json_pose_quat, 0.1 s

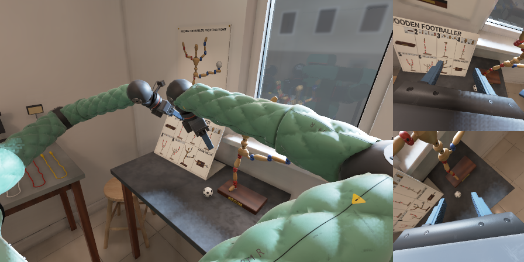R 709 4 316, 46 -16 -87, -50 -86 -10, 60. L 756 233 344, 79 -6 -61, -5 -100 3, 71. Camera 216 -413 630, 66 64 -39, 70 -72 2
{"right": {"position": [0.709, 0.004, 0.316], "rotation": [0.016, 0.931, -0.264, 0.252], "gripper": 0.060}, "left": {"position": [0.756, 0.233, 0.344], "rotation": [0.024, 0.898, -0.016, 0.440], "gripper": 0.071}}

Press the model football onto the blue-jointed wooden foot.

{"right": {"position": [0.721, 0.014, 0.265], "rotation": [0.031, 0.920, -0.309, 0.238]}, "left": {"position": [0.746, 0.285, 0.351], "rotation": [0.027, 0.909, -0.014, 0.415]}}
